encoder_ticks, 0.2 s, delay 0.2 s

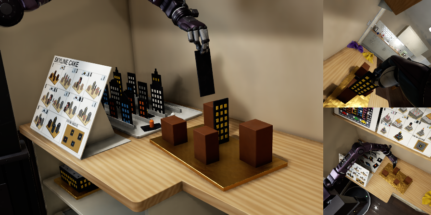R joints -5 117 -109 69 139 -47 109, -158 -681 294, -26 -3 -97, -96 -4 26, 0, tips 12 33 105, 19 46 106, 5 46 105, -9 35 50, -18 34 45. Torso joints 771. Base. Camera -1110 -75 486, 86 -41 -31, -45 -89 -8
1991,3376,803,2832,3626,1518,3290,0,12,33,105,19,46,106,5,46,105,-9,35,50,-18,34,45,771,0,0,2048

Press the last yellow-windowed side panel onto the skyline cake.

1972,3249,828,2785,3600,1556,3386,0,12,39,103,19,42,105,5,43,104,-9,35,50,-17,33,46,771,0,0,2048
